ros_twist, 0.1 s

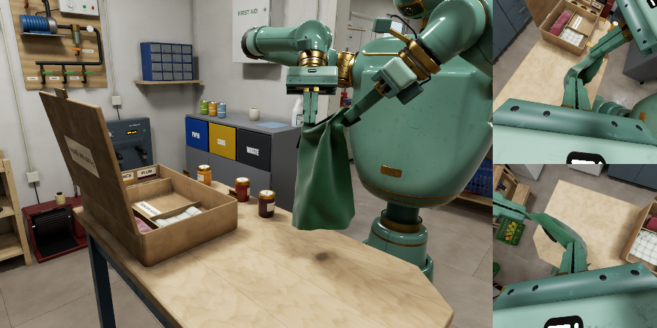R 475 -63 328, 43 34 -84, 59 -81 -2, 2. L 490 45 354, 17 -68 -71, -97 -24 0, 2. Base. Camera 1045 343 438, -65 -70 -30, -73 68 1

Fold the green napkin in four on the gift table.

right_twist: {linear: {x: 0.003, y: 0.000, z: -0.019}, angular: {x: 0.04, y: -0.08, z: 0.20}}
right_gripper: {position: 0.000}
left_twist: {linear: {x: -0.008, y: 0.007, z: 0.018}, angular: {x: 0.16, y: 0.10, z: -0.04}}
left_gripper: {position: 0.000}
cmd_vel: {linear: {x: 0.000, y: 0.000}, angular: {z: 0.00}}
